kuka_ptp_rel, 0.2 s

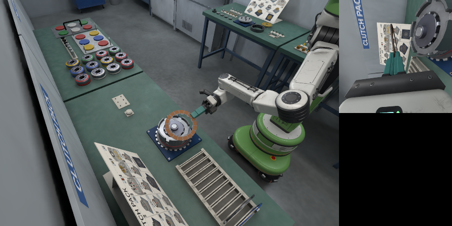R joints -23 75 117 116 12 -97 147, 850 -188 1052, 98 0 -20, -19 -25 -95, 3. Torso joints 576. Base. Camera 1280 207 1721, -38 -54 -75, -82 58 1

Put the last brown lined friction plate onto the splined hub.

PTP_REL {A1 7.37, A2 -2.08, A3 1.66, A4 -6.78, A5 1.22, A6 -2.19, A7 4.15}
GRIP(0.0)
